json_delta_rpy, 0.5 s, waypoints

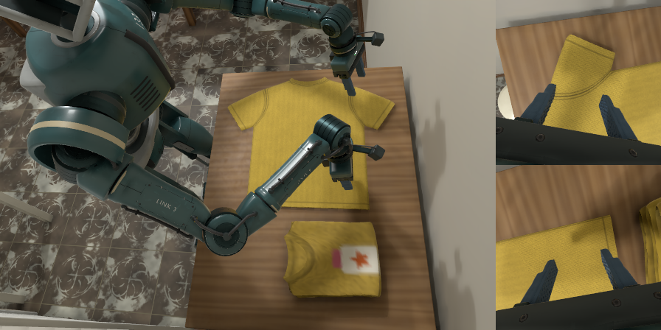R 570 -116 78, 24 -1 -97, -1 -100 0, 65. L 606 165 91, 32 -17 -93, -41 -91 3, 65. Base. Camera 476 -500 921, -18 43 -89, 98 8 -16

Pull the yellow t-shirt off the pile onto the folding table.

{"right": {"position": {"x": 45.2, "y": -33.9, "z": -11.4}, "rotation": {"roll": 0.2, "pitch": -4.4, "yaw": 0.0}, "grip": 0.52}, "left": {"position": {"x": 70.3, "y": -45.3, "z": -23.3}, "rotation": {"roll": -1.7, "pitch": -6.5, "yaw": -6.7}, "grip": 0.51}, "base": {"forward": -0.1, "left": 0.0, "turn_left": 0.0}}
